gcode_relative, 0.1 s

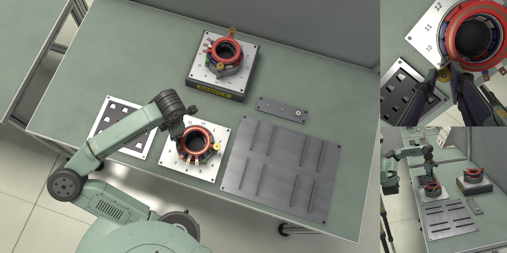R 546 129 116, 0 0 -100, -70 -71 0, 23. Base. Camera 246 -37 1193, 30 11 -95, 33 -94 0

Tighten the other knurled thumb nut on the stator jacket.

G91 G1 X0.0 Y0.0 Z0.0 A0.0 B0.0 C-12.4 S14.3
